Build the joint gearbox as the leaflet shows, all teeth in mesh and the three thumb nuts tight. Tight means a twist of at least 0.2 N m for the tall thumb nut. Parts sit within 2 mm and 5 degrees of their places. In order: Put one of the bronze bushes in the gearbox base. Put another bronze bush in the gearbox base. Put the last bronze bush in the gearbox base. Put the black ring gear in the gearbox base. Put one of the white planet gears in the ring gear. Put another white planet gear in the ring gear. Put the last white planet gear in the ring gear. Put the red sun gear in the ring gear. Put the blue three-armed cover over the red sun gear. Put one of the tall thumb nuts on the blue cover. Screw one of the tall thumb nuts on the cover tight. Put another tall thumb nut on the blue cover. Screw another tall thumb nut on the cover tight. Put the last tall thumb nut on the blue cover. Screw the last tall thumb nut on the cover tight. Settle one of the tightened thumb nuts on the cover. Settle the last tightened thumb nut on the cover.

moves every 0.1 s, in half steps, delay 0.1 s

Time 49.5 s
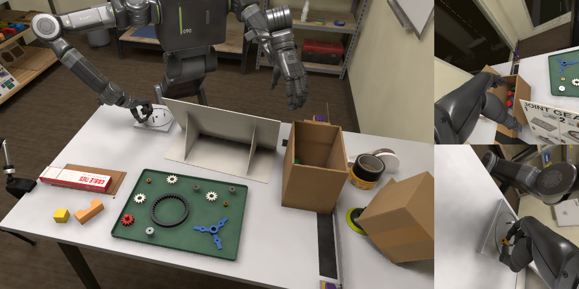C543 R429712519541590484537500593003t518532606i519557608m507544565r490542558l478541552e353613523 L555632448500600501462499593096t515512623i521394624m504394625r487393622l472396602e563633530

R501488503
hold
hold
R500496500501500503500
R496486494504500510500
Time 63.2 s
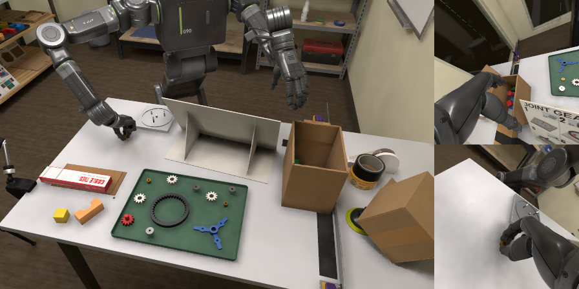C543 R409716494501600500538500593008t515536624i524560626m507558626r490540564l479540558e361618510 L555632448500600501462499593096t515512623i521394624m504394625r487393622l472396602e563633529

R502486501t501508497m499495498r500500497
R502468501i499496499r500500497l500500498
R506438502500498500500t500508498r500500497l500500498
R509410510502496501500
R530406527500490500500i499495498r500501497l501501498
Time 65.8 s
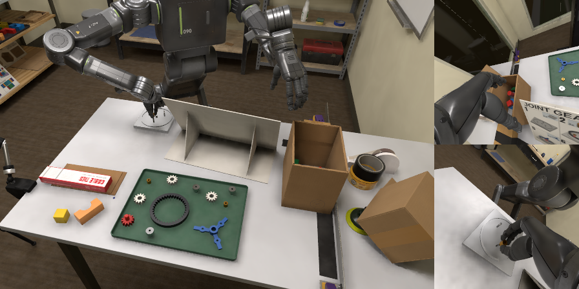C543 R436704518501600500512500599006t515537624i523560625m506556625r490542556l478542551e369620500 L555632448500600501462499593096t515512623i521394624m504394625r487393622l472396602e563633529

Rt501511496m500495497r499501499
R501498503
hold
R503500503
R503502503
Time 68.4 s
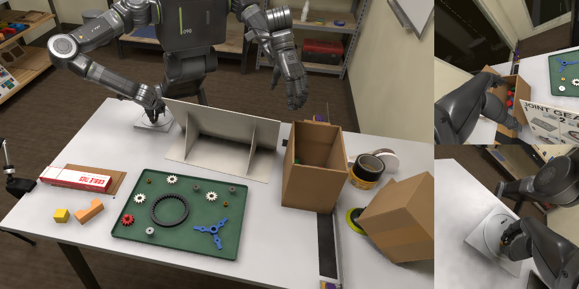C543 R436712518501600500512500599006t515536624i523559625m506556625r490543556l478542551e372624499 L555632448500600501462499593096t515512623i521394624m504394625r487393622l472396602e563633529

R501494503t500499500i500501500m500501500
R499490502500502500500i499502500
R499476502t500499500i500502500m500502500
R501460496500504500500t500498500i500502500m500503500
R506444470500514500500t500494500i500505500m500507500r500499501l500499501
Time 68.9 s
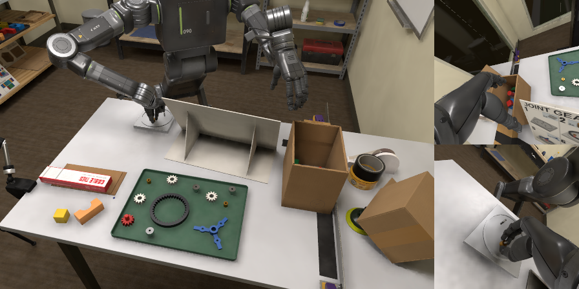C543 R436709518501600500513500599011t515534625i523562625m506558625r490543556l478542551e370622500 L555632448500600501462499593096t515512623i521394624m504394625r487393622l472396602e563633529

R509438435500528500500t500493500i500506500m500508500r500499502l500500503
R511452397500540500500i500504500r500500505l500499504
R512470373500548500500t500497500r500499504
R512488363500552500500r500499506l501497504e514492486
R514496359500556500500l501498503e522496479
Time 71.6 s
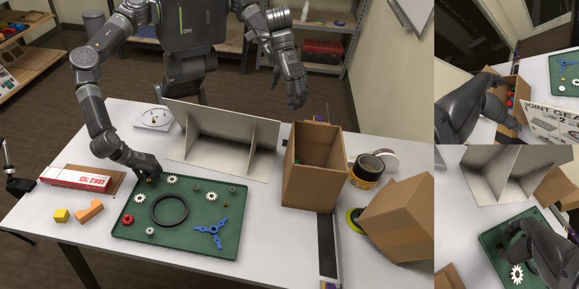C543 R444712433500600500595500531026t515526625i523567625m506567625r490540566l479539560e395630486 L555632448500600501462499593096t515512623i521394624m504394625r487393622l472396602e563633530

R499520502
R501514503
R501508503
R501502503
R499500502
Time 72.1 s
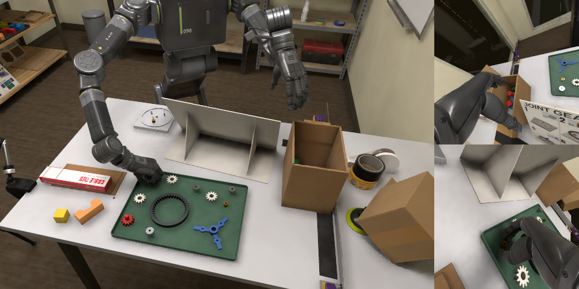C543 R444716433500600500595500531026t515526625i523567625m506567625r490540566l479539560e397632486 L555632448500600501462499593096t515512623i521394624m504394625r487393622l472396602e563633530

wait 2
R501496503t500503500i500498500m500498500
Rt500505500i500496500m500496500
Rt500505500i500496500m500496500
R499496502t500505500i500496500m500496500
Rt500505500i500496500m500496500
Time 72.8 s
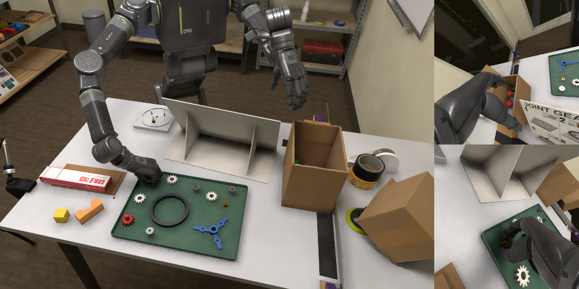C543 R444716433500600500595500531016t515532625i523563625m506562625r490540566l479539560e397632486 L555632448500600501462499593096t515512623i521394624m504394625r487393622l472396602e563633530

Rt500505500i500496500m500496500
R501496503t500505500i500495500m500496500
Rt499500500i500497500m500495500
Rt500503499i500499500m500499500
Rt501509497i499498499m500499499r500500498l500501499
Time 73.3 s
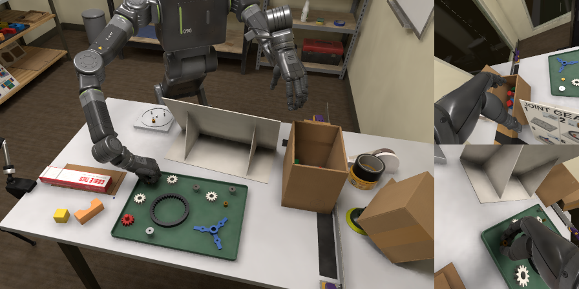C543 R444716433500600500595500531009t515534625i524559626m506558626r490540566l479539560e396632486 L555632448500600501462499593096t515512623i521394624m504394625r487393622l472396602e563633530

Rt501513496i499496498m500498498r500500497l501500497
R501486503t501509497i499496498l501501497
R501464503500498500500i499494498m499496498r500500497
R501434509500494500500r500500497l501500498e475458498
R499404523500486500500t501508498l500500498e461442501
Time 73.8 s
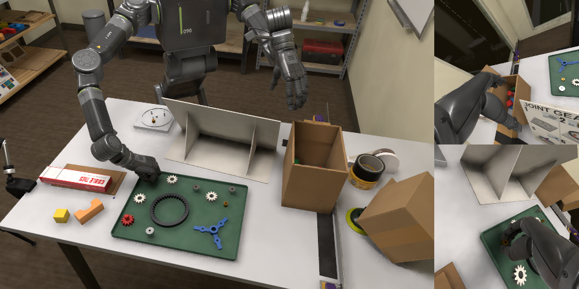C543 R444710433500600500595500532007t515537624i524560625m506558625r490540562l479540556e394629486 L555632448500600501462499593096t515512623i521394624m504394625r487393622l472396602e563633530

R492406557500472500500r500500497l500500498e445442514
R486428600500454500500t501510497i499494498m500496499l500500498e435454528
R480462634502440501500t502511497i499493498r500501497l500501498e435470534
R477484648502434501500l500501498e441480534
R476494650502432501500r500501498l500501498
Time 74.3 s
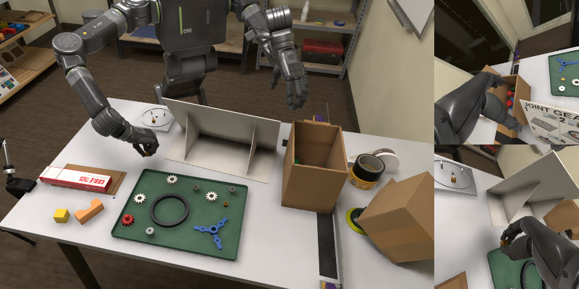C543 R441696456500600499577500564006t515538624i524560626m506557625r490541558l478541553e379618492 L555632448500600501462499593096t515512623i521394624m504394625r487393622l472396602e563633529

R478496651502432501500r500501498
R479498653502432501500
R484500653502432501500e473494524
R493500652502432501500i498492497r500502499l500501499e486496514
R504498650502432501500e500502500
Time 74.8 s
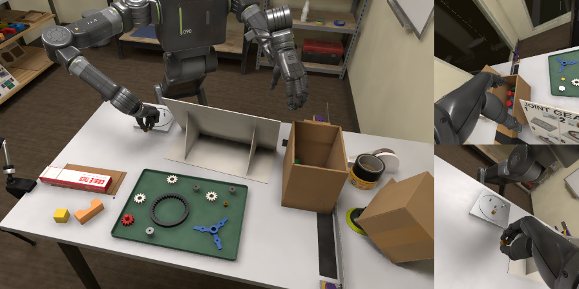C543 R436696491500600499532501595006t515538624i524560626m506557625r490542556l478541551e370616499 L554632448500600501462499593096t515512623i521394624m504394625r487393622l472396602e563633530

R519500650502432501500e520512482
R536500646502434501500e548520461
R547504635502436501500
R549514619502444501500
R538524587503458499500
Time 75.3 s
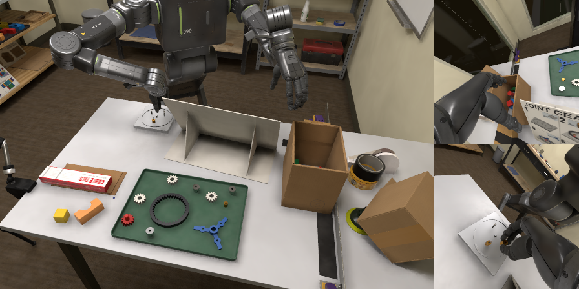C543 R444697524500600499480501598006t515538624i524559625m506557625r490543555l478542550e383622490 L555632448500600501462499593096t515512623i521394624m504394625r487393622l472396602e563633529

R523528550503476499500
R509524521
R502516505500498500500
R500508500
hold
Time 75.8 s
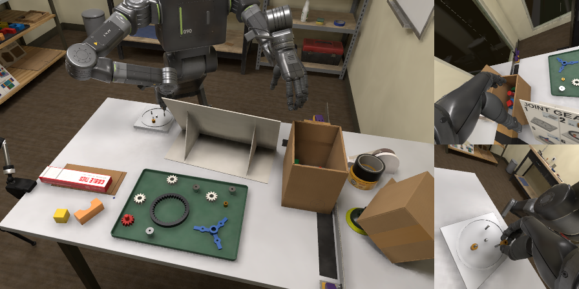C543 R447703530500600500469500595006t515538624i524559625m506557625r490543555l478542550e390627487 L554632448500600501462499593096t515512623i521394624m504394625r487393622l472396602e563633529

hold
R501498503
hold
Rt501511496i499494498m500496498
R500500504
R500504504501500498500
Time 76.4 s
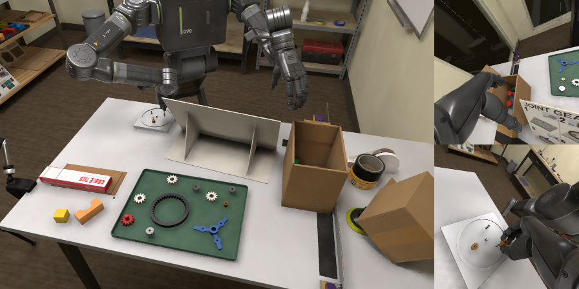C543 R447703530500600500469500595005t515538624i524560625m506557625r490543555l478542550e390627487 L555632448500600501462499593096t515512623i521394624m504394625r487393622l472396602e563633529

R500506504
hold
R501502503
R501504503
R501504503
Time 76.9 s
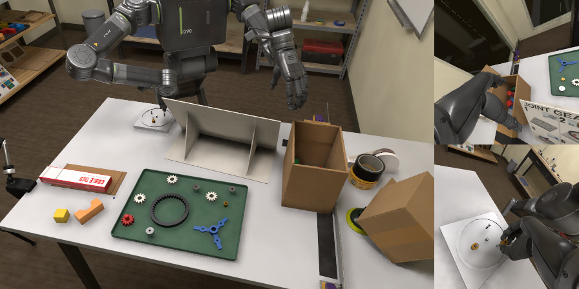C543 R447704530501600501469500595005t515538624i524560625m506557625r490543555l478542550e390628487 L555632448500600501462499593096t515512623i521394624m504394625r487393622l472396602e563633529

R501504503
R502502501
R502504501
R500508500
R501498503
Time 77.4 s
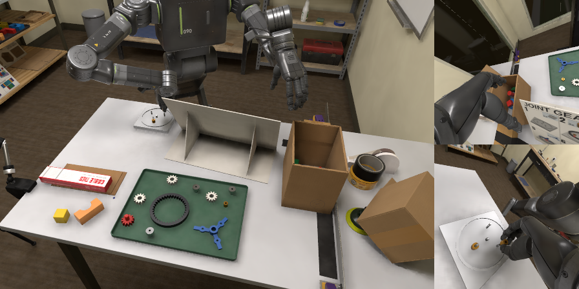C543 R447705530501600501469499595005t515538624i524560625m506557625r490543555l478542550e390628487 L555632448500600501462499593096t515512623i521394624m504394625r487393622l472396602e563633529

hold
hold
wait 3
R500498500
R501500498
R500500496
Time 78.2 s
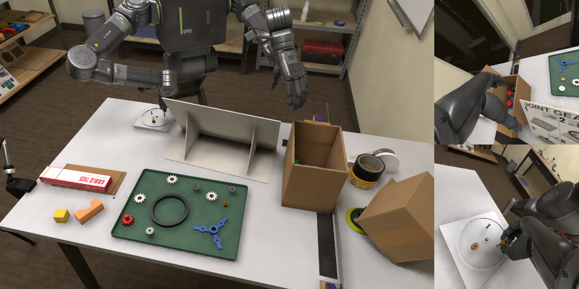C543 R447705530501600501469500595005t515538624i524560625m506557625r490543555l478542550e390628488 L555632448500600501462499593096t515512623i521394624m504394625r487393622l472396602e563633529

R501500498
R501500498
R502502501
hold
hold
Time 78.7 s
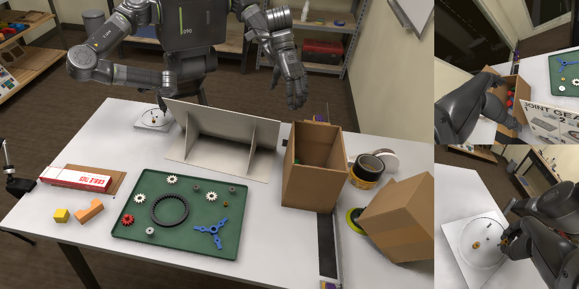C543 R447706529501600501469500595005t515539624i524560625m506557625r490543555l478542550e390629488 L555632448500600501462499593096t515512623i521394624m504394625r487393622l472396602e563633529

hold
R501498503
hold
hold
hold
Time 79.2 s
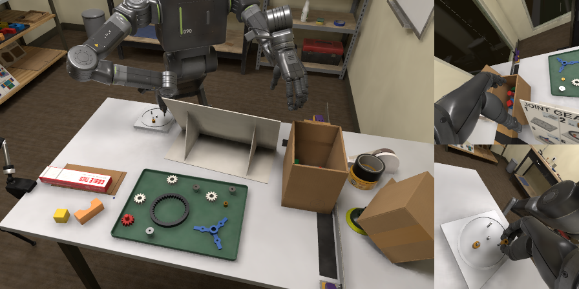C543 R447706529501600501469500595005t515539624i524560625m506557625r490543555l478542550e390629488 L555632448500600501462499593096t515512623i521394624m504394625r487393622l472396602e563633529

R500500504
R500500506497500501500
hold
R499500504
R497500503
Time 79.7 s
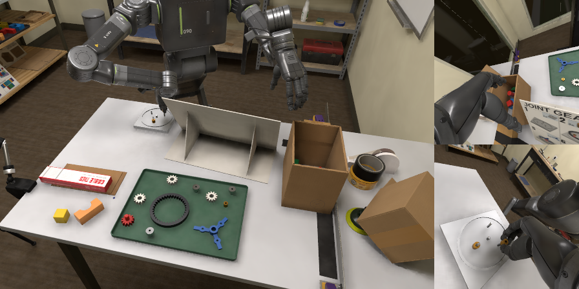C543 R447706530500600500469501595005t515538624i524560625m506557625r490543555l478542550e390629487 L555632448500600501462499593096t515512623i521394624m504394625r487393622l472396602e563633529

R497502503
R497502501
R500502500
R502500501
R504498501
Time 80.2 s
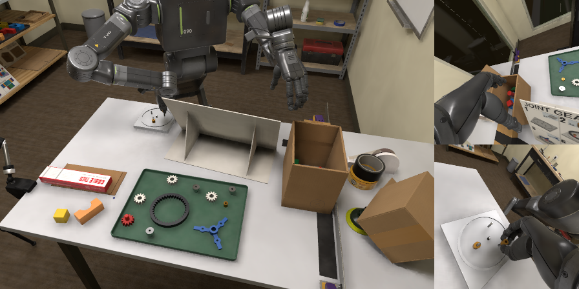C543 R447707530500600500469500595005t514538624i524560625m505557625r490543555l478542550e390629488 L555632448500600501462499593096t515512623i521394624m504394625r487393622l472396602e563633529

R504498501t502509498i499495499m500497499
R503500503t502507498m501498499
R502500505l500500501
R500500506t501507497
R499500504
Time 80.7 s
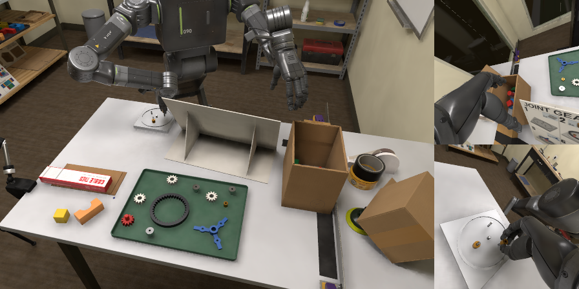C543 R447707530500600500469500595006t515538624i525560626m506557625r490543556l478542551e391629487 L555632448500600501462499593096t515512623i521394624m504394625r487393622l472396602e563633529

hold
hold
hold
R499502502t501511497i498494498m499496499l501500500
R500506500
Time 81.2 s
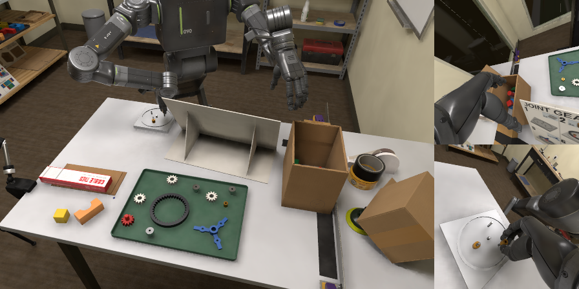C543 R447707530500600500469500595006t515537624i524560626m506557625r490543556l478542551e391630488 L555632448500600501462499593096t515512623i521394624m504394625r487393622l472396602e563633529

R500510500t501512496m500496498
R501510503i499493498
R501512503
R499512502
R499512502
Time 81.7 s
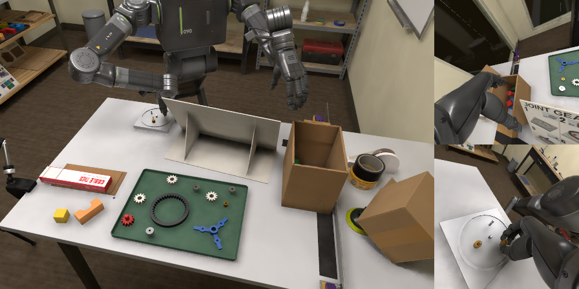C543 R447710530500600500469500595005t515538624i524559626m506557624r490543556l478542551e391631488 L555632448500600501462499593096t515512623i521394624m504394625r487393622l472396602e563633529

R499510502
R499510502t502513495i498493497m500495498
R499512502t502515495i498492497
R499510502t502517494i498491497m499494497
hold
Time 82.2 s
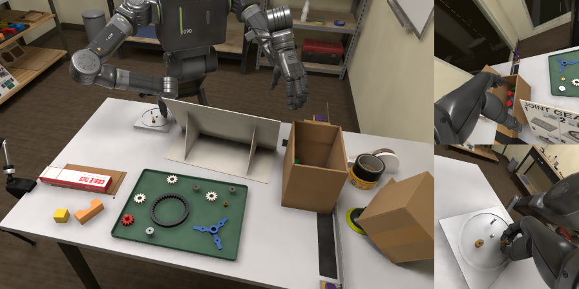C543 R447713530500600500469500595005t514538624i524559625m506556624r490543556l478542551e392632488 L555632448500600501462499593096t515512623i521394624m504394625r487393622l472396602e563633529

R501498503i498492497
hold
hold
hold
hold
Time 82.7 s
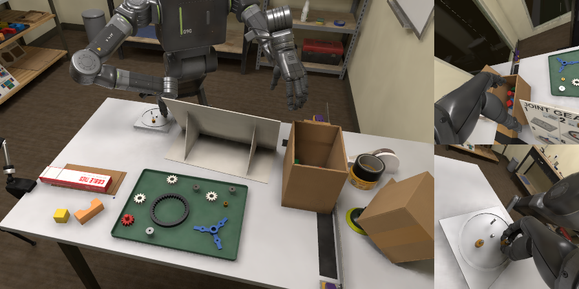C543 R447712530500600500469500595005t514538624i524559625m505556624r490543556l478542551e392632488 L555632448500600501462499593096t515512623i521394624m504394625r487393622l472396602e563633529

Rt501509497i499495499m500497499
R499496502t500501500i500499500m500499500
R499494502t500499500i500501500m500501500
R501490503t500499500i500502500m500502500
R501476503500502500500t500499500i500502500m500503500
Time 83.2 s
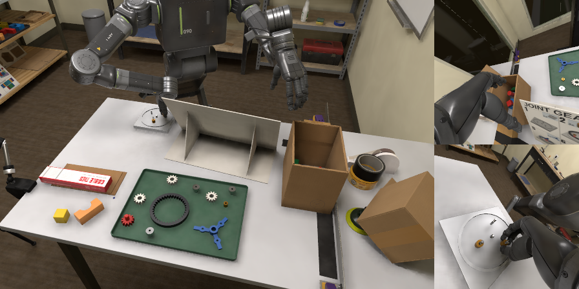C543 R447712530500600500469500595009t514535625i524561626m505557624r490543556l478542551e391632488 L555632448500600501462499593096t515512623i521394624m504394625r487393622l472396602e563633529

R501456498500506500500t500498500i500503500m500503500
R493426484500516500500t501491499i500507499m500508500r500499502l500499501
R484408464500528500500t501492500i500505500m501507501r500498506l500498505
R469416432500548500500m501505501r500498504l500499503
R453436401500568500500r500497504l501498503
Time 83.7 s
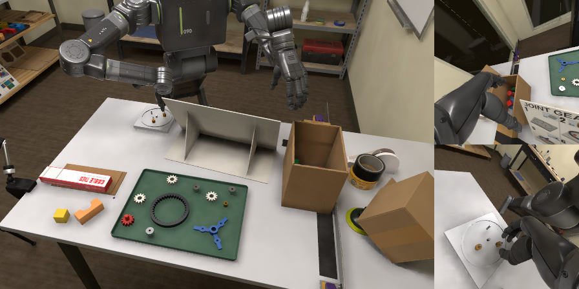C543 R444696523501600500486500599024t515527624i524567625m506566625r490541560l478540555e380622492 L555632448500600501462499593096t515512623i521394624m504394625r487393622l472396602e563633529

R445452381500580500500m500501500r500498504l501498503
R442458377500582500500
R442458375499580502500
R442458375499580502500r500500502l500500501
R442458375500580500500l500500501
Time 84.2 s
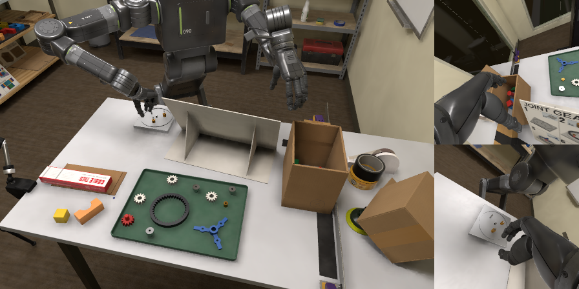C543 R431686494500600500549500587025t515527624i524567626m506567625r490539564l479538558e361614510 L554632448500600501462499593096t515512623i521394624m504394625r487393622l472396602e563633529

R441460379500582500500r500501501
R443460380500582500500r500501501l500501501
R443460378499582502500
R445460379497580501500
R445460379497580501500
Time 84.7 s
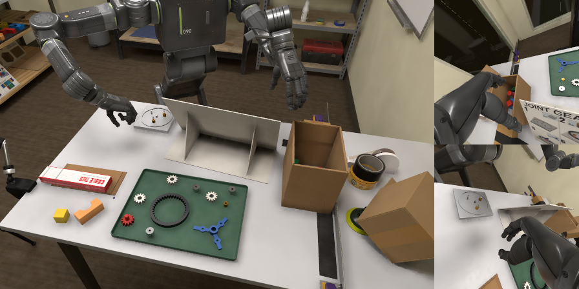C543 R416677464500600501593499537025t515527624i524567626m506567625r490540566l479539559e356611516 L554632448500600501462499593096t515512623i521394624m504394625r487393622l472396602e563633529

R452462390497572501500
R462468407499560502500
R477480443497536501500
R492490477497516501500
hold
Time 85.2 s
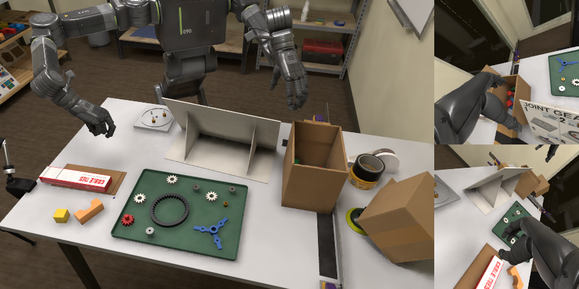C543 R408671445500600500600500496025t515527624i524567626m506567625r490540566l479539559e357611515 L555632448500600501462499593096t515512623i521394624m504394625r487393622l472396602e563633530

hold
hold
B500500504
B500502514
B500504529
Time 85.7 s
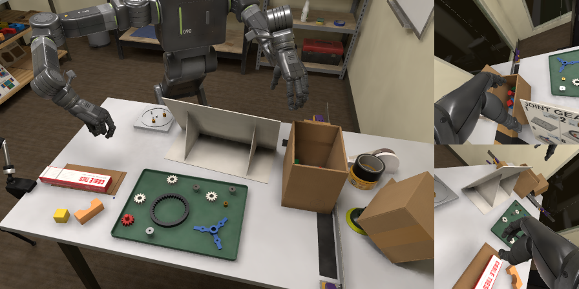C543 R410671444500600499600500498025t515527624i524567626m506567625r490540566l479539559e358611513 L557632449500600501461499592096t515512623i521394624m504394625r487393622l472396602e564633531

B501506545
B501507558
B501509568
B500510573
B500510575
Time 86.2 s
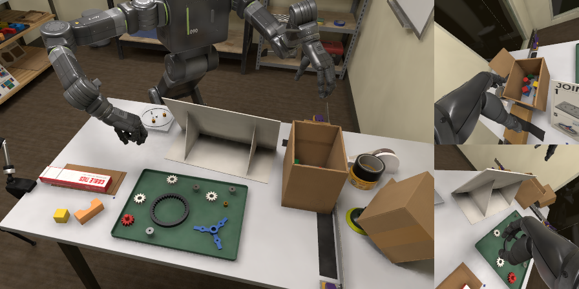C543 R445671435500600499598500519025t515527624i524567626m506567625r490540566l479539559e380611491 L587632470499600501442499582096t515512623i521394624m504394625r487393622l472396602e577633552

R500496504500500500500 B500509571
R499498504 B501509566
B501507557
B501506545
B500504530
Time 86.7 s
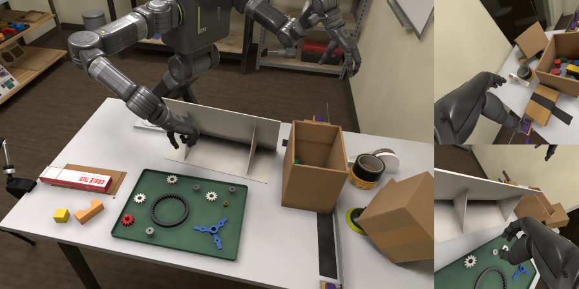C543 R483671434500600500592500540025t515527624i524567626m506567625r490540566l479539559e407611473 L614632499499600500426499567096t515512623i521394624m504394625r487393622l472396602e585633576

B500502513
R497496503
hold
hold
hold
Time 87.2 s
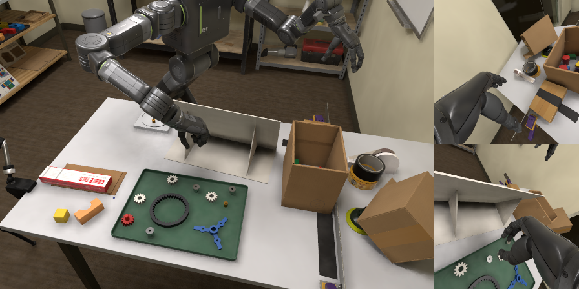C543 R486671434500600500591500542025t515527624i524567626m506567625r490540566l479539559e409611472 L615632502499600500424499565096t515512623i521394624m504394625r487393622l472396602e586633579

hold
hold
hold
hold
R512508492500510500500
R525522480500522500500
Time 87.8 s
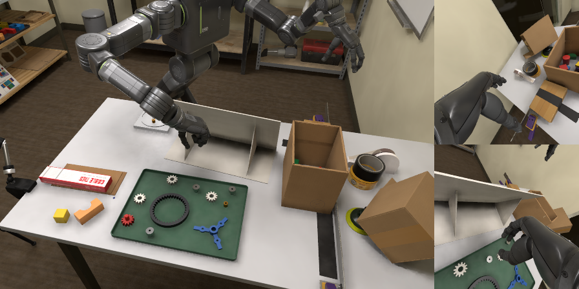C543 R487671433500600500591500540025t515527624i524567626m506567625r490540566l479539559e410611472 L616632502499600500424499565096t515512623i521394624m504394625r487393622l472396602e586633579

R545542462500536500500
R560556449500548500500
R574568435500560500500
R580576429498566499500
R583580428498568499500
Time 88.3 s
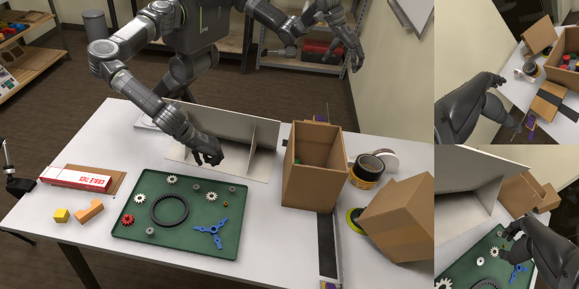C543 R501685420500600501600500501025t515527624i524567626m506567625r490540566l479539559e421616467 L616632502499600500424499565096t515512623i521394624m504394625r487393622l472396602e586633579

R580580431498566499500e590528476
R562576447498552499500
R542568465496536500500
R519552486496520500500
R506536496
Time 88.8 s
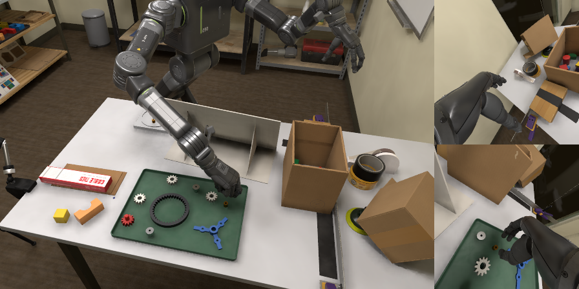C543 R514703409500600500594500465025t515527624i524567626m506567625r490540566l479539559e438622463 L616632502499600500424499565096t515512623i521394624m504394625r487393622l472396602e586633579

R498518499498504499500
R499510502
hold
R501498503
hold
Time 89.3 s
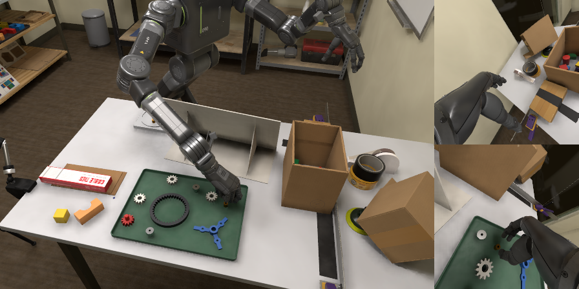C543 R514706408500600500593500463025t515527624i524567626m506567625r490540566l479539559e439624463 L616632502499600500424499565096t515512623i521394624m504394625r487393622l472396602e586633579

hold
hold
hold
R499494504
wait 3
R499508502
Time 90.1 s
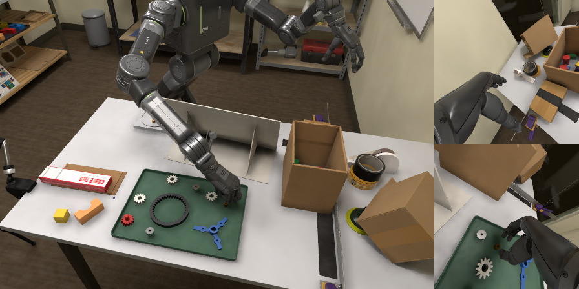C543 R513706408500600500593500463025t515527624i524567626m506567625r490540566l479539559e439624463 L616632502499600500424499565096t515512623i521394624m504394625r487393622l472396602e586633579

R497520501
R497530501
R497532501
R501528503
R499524504
